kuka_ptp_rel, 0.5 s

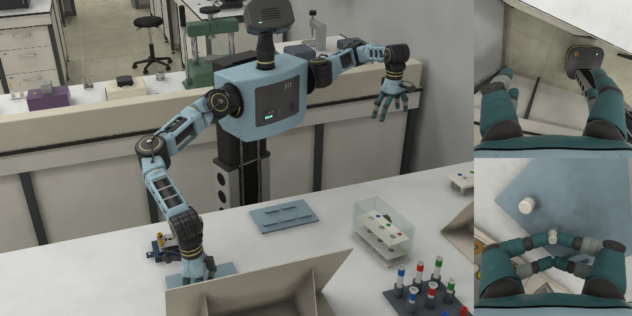R joints 34 76 -42 72 -94 75 44, 454 -550 15, 11 8 -99, -60 80 0, 7, tips 19 -12 108, 19 11 108, -19 7 105, -19 -6 105. L joints 97 110 -77 134 -78 106 -64, 279 402 211, 0 0 -100, 0 -100 0, 112, tips 19 66 131, 19 -66 131, -19 -66 131, -19 66 131. Torso joints 758. Base. Camera 1361 -1053 988, -72 50 -48, 59 81 -4

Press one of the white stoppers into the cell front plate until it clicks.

R: PTP_REL {A1 0.57, A2 2.13, A3 0.73, A4 2.40, A5 1.01, A6 1.82, A7 0.79}
R: GRIP(0.0)
L: PTP_REL {A1 0.01, A2 0.06, A3 0.00, A4 0.02, A5 0.00, A6 -0.01, A7 -0.04}
